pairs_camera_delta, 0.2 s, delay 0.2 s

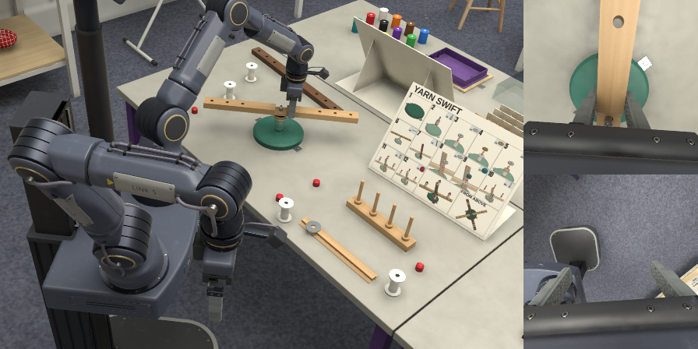R -71 191 1059, -7 75 66, -8 65 -75, 110. L 97 -207 1998, -7 75 66, -8 65 -75, 36. Base. Camera 1260, 7 -75 -66

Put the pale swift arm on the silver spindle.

R: position x=+0 y=+0 z=+0 rotation rx=+0.0 ry=+0.1 rz=+0.0 | L: position x=-1 y=+4 z=+3 rotation rx=-0.1 ry=-0.2 rz=+0.0 grip=+20 | base forward=+0 left=+0 turn_left=+0.0
